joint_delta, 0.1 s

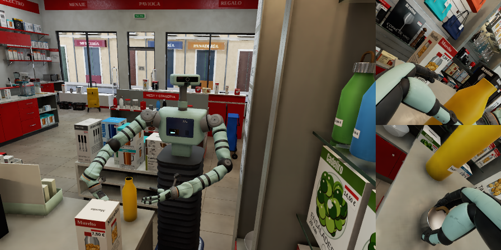R joints 44 42 -40 52 114 -72 -47, 548 -289 15, 0 0 -100, 44 90 0, 41, tips 12 13 105, 19 66 106, 3 67 105. L joints 44 25 -56 72 16 12 118, 549 -50 157, 0 -100 -1, -100 0 0, 81, tips 13 11 103, 18 -89 104, 4 -89 106. Torso joints 458. Camera 1452 300 788, -95 -17 -27, -19 98 3

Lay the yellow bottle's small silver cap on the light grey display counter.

R501499500497500500498503t500499500i500503500m500503500 L503524495515505507508500t500500500i500500500m500500500
